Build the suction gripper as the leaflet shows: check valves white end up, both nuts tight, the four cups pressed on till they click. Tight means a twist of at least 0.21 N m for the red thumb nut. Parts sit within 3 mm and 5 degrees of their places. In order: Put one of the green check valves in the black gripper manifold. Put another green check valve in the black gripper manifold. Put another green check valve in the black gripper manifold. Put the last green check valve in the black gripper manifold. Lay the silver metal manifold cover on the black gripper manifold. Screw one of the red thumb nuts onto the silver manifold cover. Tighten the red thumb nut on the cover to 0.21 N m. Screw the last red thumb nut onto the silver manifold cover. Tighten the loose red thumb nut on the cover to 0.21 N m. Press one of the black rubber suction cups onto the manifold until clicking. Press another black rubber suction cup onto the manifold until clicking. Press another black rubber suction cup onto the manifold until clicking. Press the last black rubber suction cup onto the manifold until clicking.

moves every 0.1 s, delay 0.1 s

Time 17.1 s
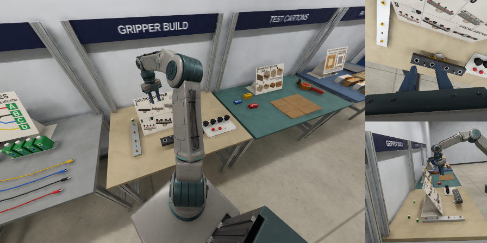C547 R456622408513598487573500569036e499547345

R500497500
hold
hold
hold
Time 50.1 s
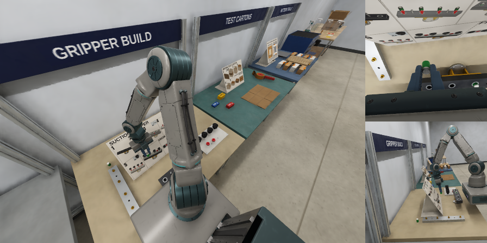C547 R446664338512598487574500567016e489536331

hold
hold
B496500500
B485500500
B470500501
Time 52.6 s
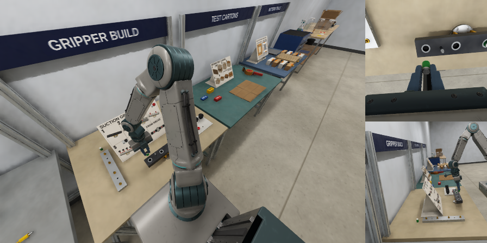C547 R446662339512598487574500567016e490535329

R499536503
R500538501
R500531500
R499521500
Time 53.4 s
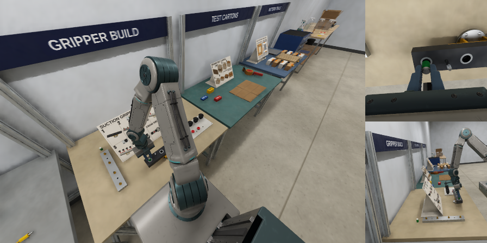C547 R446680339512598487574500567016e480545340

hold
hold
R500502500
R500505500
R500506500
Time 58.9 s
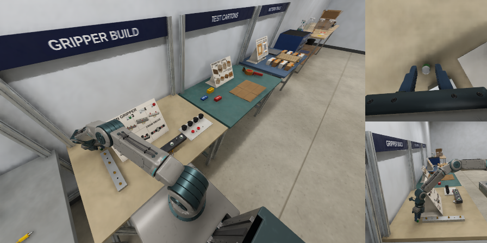C547 R345702371493597524595499530036e422604331

R500500500500500500464
hold
R500500500
hold
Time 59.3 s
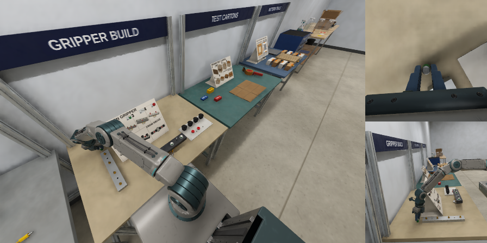C547 R345702371493597524595499530016e422604331

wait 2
R500492500
R501483498
R507473487500497500500
R515468473500494500500
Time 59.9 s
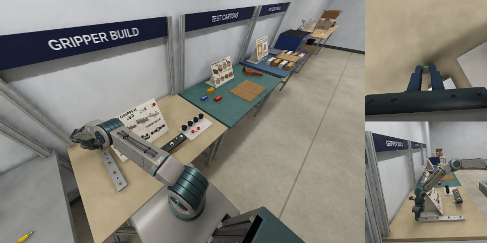C547 R345698370493597524595499530016e423597331

R520464464500491500500
R523465460499490500500
R527467461499490499500e522446490
R532468463500490499500e525449490
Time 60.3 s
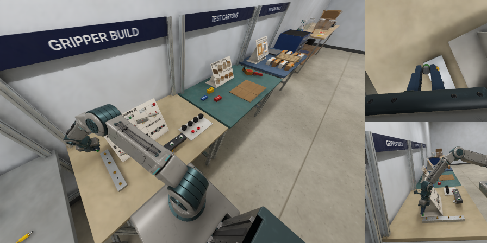C547 R353683356489597523591500542016e431573326

R539472469500489500500
R546478476499489500500
R552484486499488499500
R556489493500487499500
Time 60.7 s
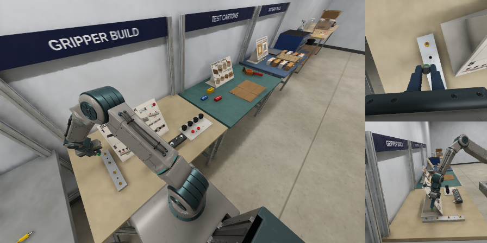C547 R367674345486597522584500554016e440558323

R559494500500488499500
R559498504499489499500
R559501507499490499500
R559502509500490500500
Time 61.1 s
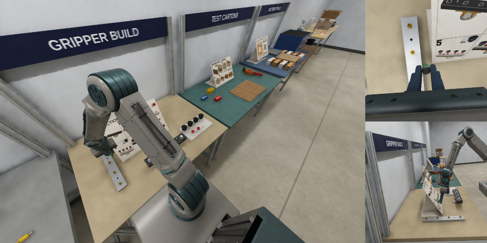C547 R394671344483597518572500569016e457543322

R559502509500490500500
R558502509500490500500
R558503510500490499500
R557503510500490499500
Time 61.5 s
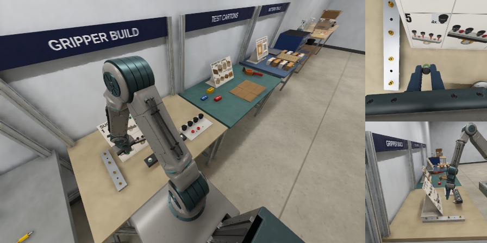C547 R418671347480597516561500579016e469537322

R557503509500491500500
R557504509500491500500
R557503509500490499500
R556503509500490499500
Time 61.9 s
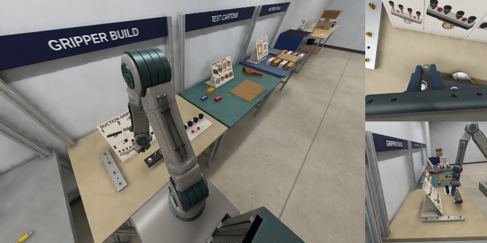C547 R442673351478597513550499587016e482534325

R552505508500491500500
R544510506499493500500
R525514503499496500500
R509516502
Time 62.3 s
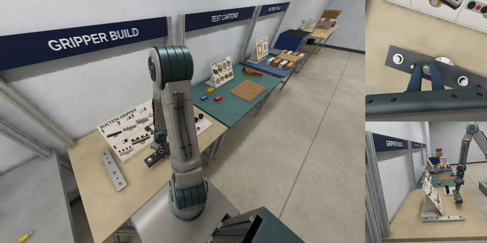C547 R460675354477597510540500592016e492534329

R500511501
R499504501501500499500
hold
hold
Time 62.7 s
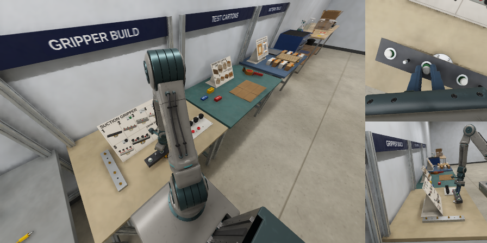C547 R463679354477597510538500592016e486537332

R499502500
R500504500
R500506500
R500506500
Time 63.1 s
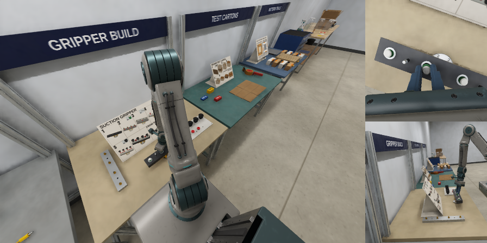C547 R462680354477597510538500592016e484538332

R500504500
hold
hold
hold
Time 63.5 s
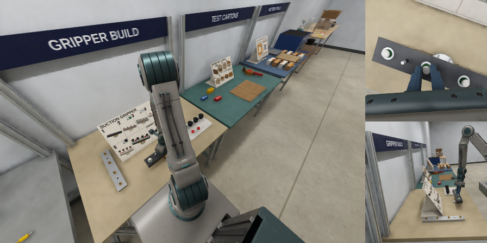C547 R463682354477597510538500592016e481539333

R500502500
R500504500
R500506500
R500506500500500500514
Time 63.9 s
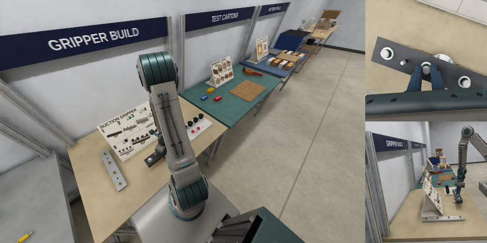C547 R463683354477597510538500592016e480540334

R500504500
hold
hold
hold
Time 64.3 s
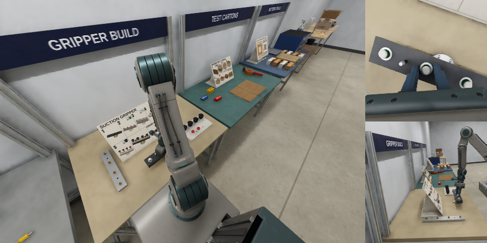C547 R463684354477597510538500592030e478541335

hold
R500492500
R499485500499500499505
R498484500
R496489500499500498497e519492495
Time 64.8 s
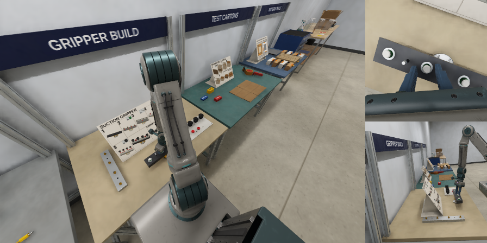C547 R462680354478597509538500592035e483539333

R494493498498501497500e526498503
R494492499e543501510
R495490502500501499500e545503510
R495489501500500499500e534503506
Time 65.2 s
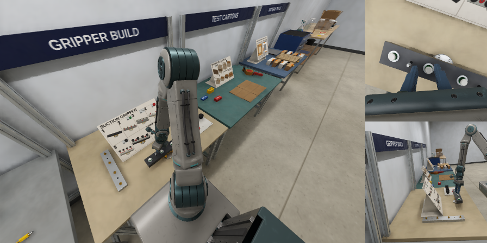C547 R460676354481598508540500592032e495537333

R493490500500500498500e521501503
R493491499499501498507e511500500
R483494495499503499500
R464497489499506499506
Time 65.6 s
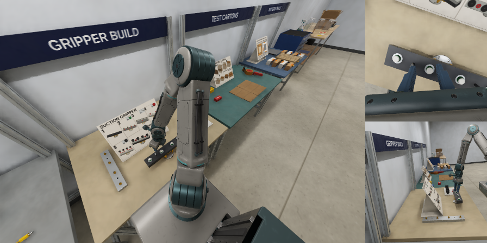C547 R456672354484598508541499591039e503537334

R450499483499508499500
R446501482499509499506
R448502482499509499500
R447503483499508499507e460510502
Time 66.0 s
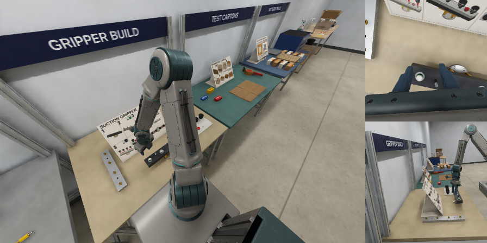C547 R435672347486599509552500585052e485538333

R446503483499508499500e463513503
R446503483499508499506e463515502
R446502482500509499500e463515500
R447502483500509499508e463516499
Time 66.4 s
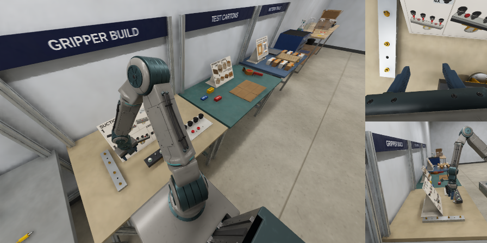C547 R413674340489599509562500578065e470544334

R447503484499508499500
R447504485499509499503
R450508487499508500500
R455514491499506500500
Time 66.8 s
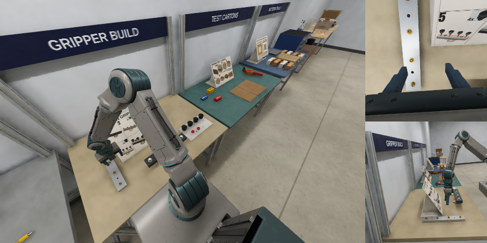C547 R393675334492599509571499571076e458551334

R467518498500504500500
R481518504
R492512504
hold
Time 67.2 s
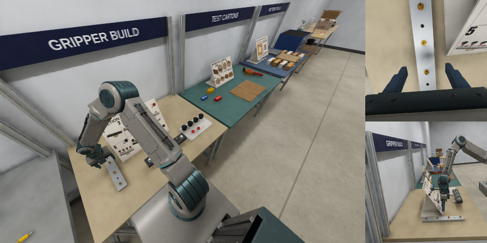C547 R381682334493599509574499567076e447560334

hold
hold
R500500501
hold
R500505500e500505504
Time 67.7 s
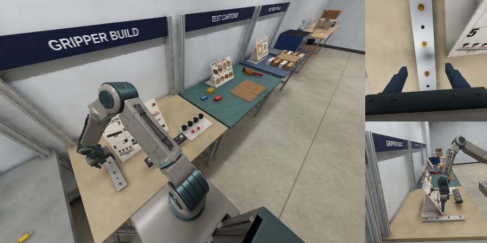C547 R381683334493599509574499567076e446561334

R500512499e496509505
R500524500e489515503
R499536500
R499540499
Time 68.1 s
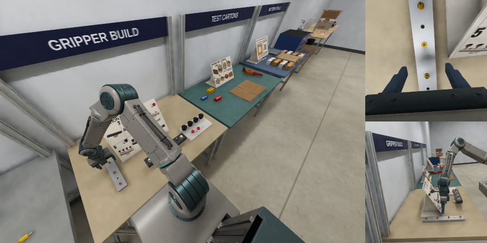C547 R381690334493599509574499567076e442567336

R499535499
R500526500
R500520501
R499512500
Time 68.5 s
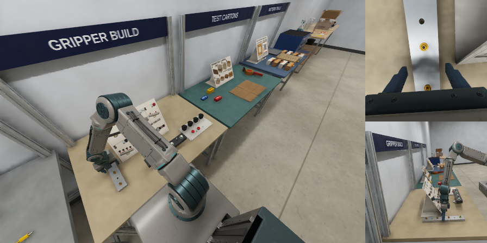C547 R381702334493599509574499567076e437574335

R500505500
hold
R501499500500500500460
R501500500500500500460
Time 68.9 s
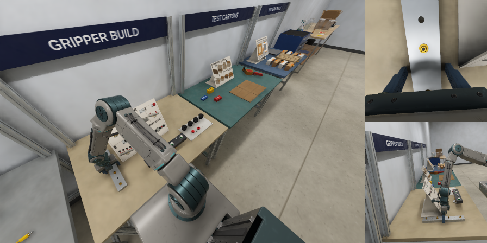C547 R380705334493599509574499567076e435576335

R500500500500500500460
R500500500500500500490
R500500500500500500490
R500500500500500500490
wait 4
R500492500
R501482499
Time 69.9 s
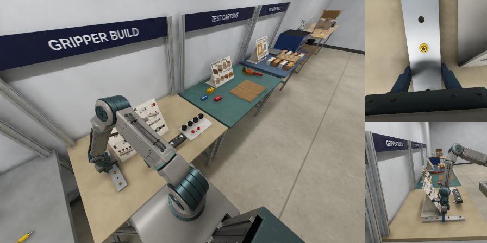C547 R380705334493599509574499567056e435576335

R502465496e517476501
R506450493
R510448492500499501500
R514454492500497501500
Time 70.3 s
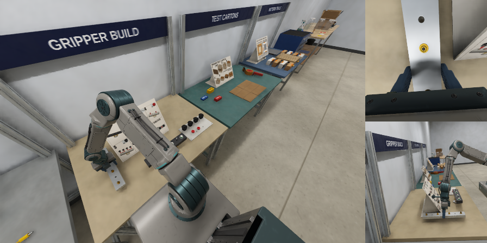C547 R382694332493599509574499567056e441567335

R517464493500491500500
R518471493500484500500
R521475494500481500500
R523476495500480500500
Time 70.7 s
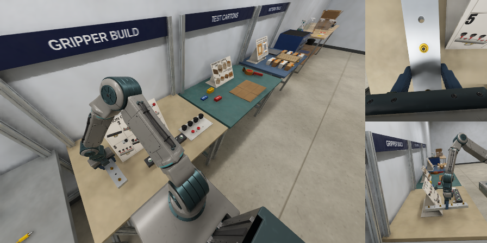C547 R388679329491599508565500576056e451555333

R526476496500480500500e532483506
R529478499500481500500
R533481503500481500500
R535484506500481500500
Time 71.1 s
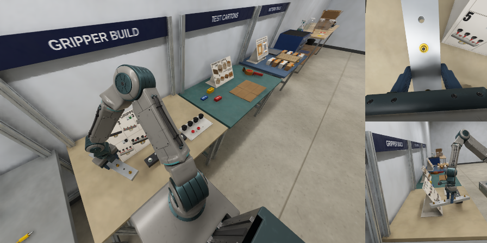C547 R400669328489599504537500593056e468546336

R536488509500481500500
R536491511500481500500
R537493513500481500500
R538493516500481500500e542500511
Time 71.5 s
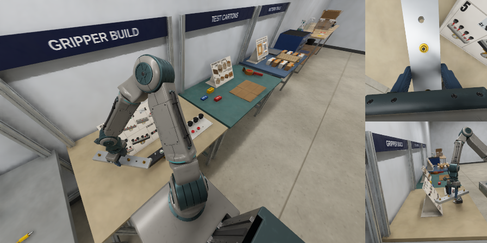C547 R415665331488599501508500600056e483543338

R540495519500481500500e544503512
R542496521500481500500e545505510
R541497520500482500500e546505508
R539498519500482500500
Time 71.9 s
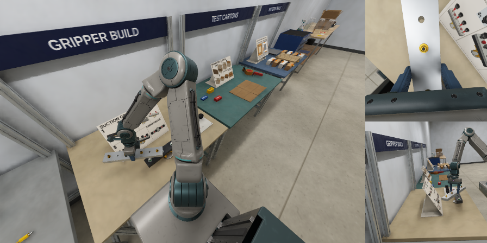C547 R429664338488599498483500599056e498543342

R537498519500481500500
R535499519500481500500
R538499521500485500500
R542500523500488500500
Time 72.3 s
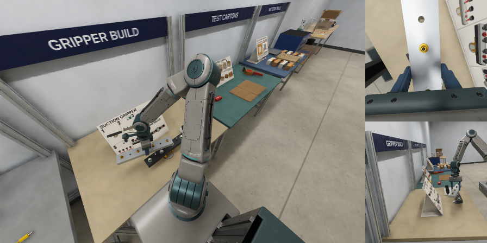C547 R445664346489599495456500590056e516547345

R547500527500488500500e548515496
R547502529501486500500e548519496
R540509526501488500500e537520499
R529516519500491500500e522519504
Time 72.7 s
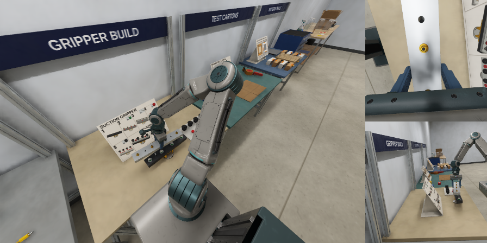C547 R463666357491599493439500579056e536553344

R514519510
R504516503
R500508499
hold
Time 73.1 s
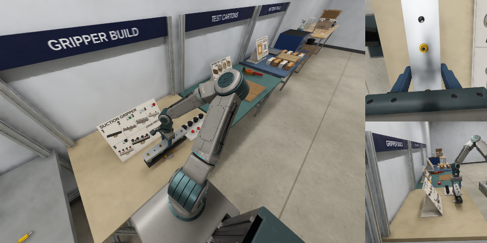C547 R471674362491599492433500574056e541560347

hold
R499500499
R499503499
R499505499
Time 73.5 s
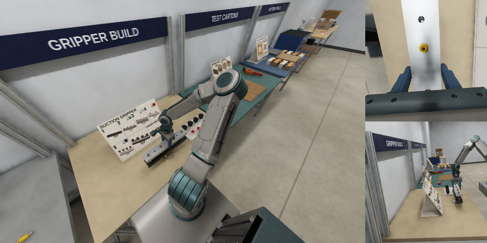C547 R471675362491599492433500574056e541560347

R500504500
R500501500
hold
hold
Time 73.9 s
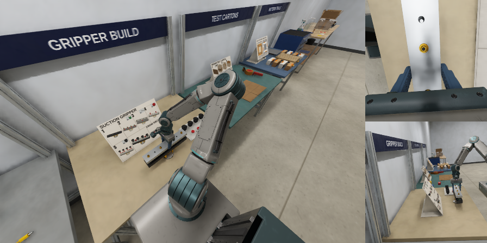C547 R471677362491599492433500574056e540561349

R500502499
R500507499
R500510499
R500509500
